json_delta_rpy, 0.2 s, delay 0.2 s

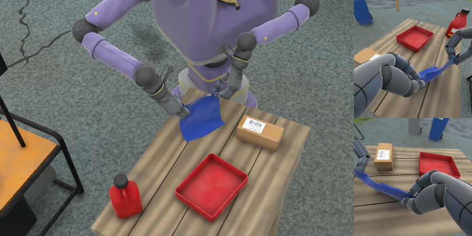R 344 -368 920, -21 44 -87, 97 0 -24, 0, tips 27 31 106, 26 47 105, 7 47 105. L 353 -218 926, -37 -53 -76, -93 27 26, 0, tips 27 -32 105, 26 -46 105, 7 -46 105. Camera 1289 -881 2112, -58 30 -75, 52 85 -6

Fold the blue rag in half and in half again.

{"right": {"position": {"x": -20.7, "y": 2.1, "z": -11.9}, "rotation": {"roll": 0.1, "pitch": 1.3, "yaw": -0.1}}, "left": {"position": {"x": -21.3, "y": 2.0, "z": -11.8}, "rotation": {"roll": 0.6, "pitch": 1.5, "yaw": 0.0}}}
